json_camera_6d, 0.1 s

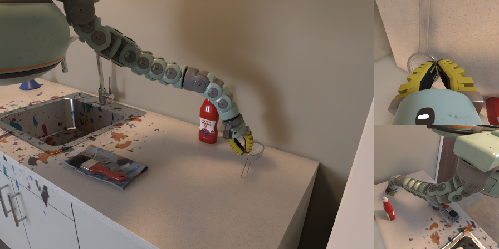R 195 83 954, 41 87 29, -89 30 35, 1. Camera 520, 2 -91 -41
{"arm": {"position": [0.195, 0.083, 0.954], "rotation": [-0.219, 0.402, -0.889, -0.886, 0.299, 0.353], "gripper": 0.001}}

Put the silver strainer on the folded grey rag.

{"arm": {"position": [0.195, 0.063, 0.945], "rotation": [-0.218, 0.401, -0.890, -0.886, 0.301, 0.352], "gripper": 0.000}}
